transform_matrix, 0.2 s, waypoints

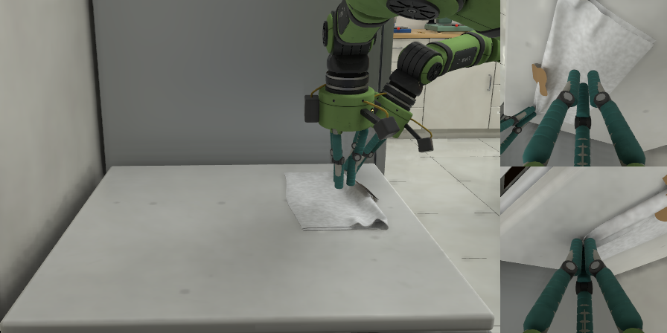R 520 98 871, 36 35 -87, -70 71 0, 4. L 425 266 910, 6 -8 -100, -18 98 -9, 12. Camera -81 1005 1199, 66 -69 -29, -72 -69 0
right matrix: -0.618 -0.700 0.358 0.520 -0.606 0.714 0.351 0.098 -0.501 0.000 -0.865 0.871; gripper: 0.004
left matrix: -0.981 -0.184 0.056 0.425 -0.188 0.979 -0.080 0.266 -0.040 -0.089 -0.995 0.910; gripper: 0.012

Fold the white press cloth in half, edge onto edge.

right matrix: -0.617 -0.701 0.358 0.521 -0.606 0.713 0.351 0.098 -0.501 0.000 -0.865 0.871; gripper: 0.000
left matrix: -0.917 0.341 0.207 0.455 0.295 0.929 -0.223 0.197 -0.268 -0.143 -0.953 0.909
